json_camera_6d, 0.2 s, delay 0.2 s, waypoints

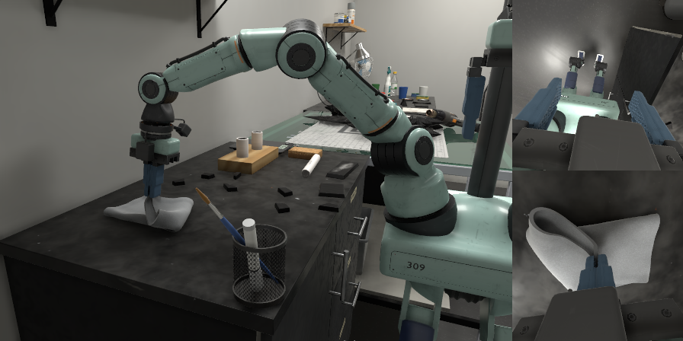R -230 45 853, -13 96 26, -92 -21 32, 4. L 310 -46 453, -1 96 29, -92 -12 38, 94. Camera 355, 1 -96 -29
{"right": {"position": [-0.230, 0.045, 0.853], "rotation": [-0.359, 0.197, -0.912, -0.925, -0.208, 0.319], "gripper": 0.004}, "left": {"position": [0.310, -0.046, 0.453], "rotation": [-0.395, 0.262, -0.881, -0.919, -0.119, 0.377], "gripper": 0.094}}

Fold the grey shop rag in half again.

{"right": {"position": [-0.275, 0.043, 0.896], "rotation": [-0.679, 0.089, -0.728, -0.718, -0.286, 0.635], "gripper": 0.000}, "left": {"position": [0.310, -0.046, 0.453], "rotation": [-0.395, 0.262, -0.880, -0.919, -0.118, 0.377], "gripper": 0.094}}
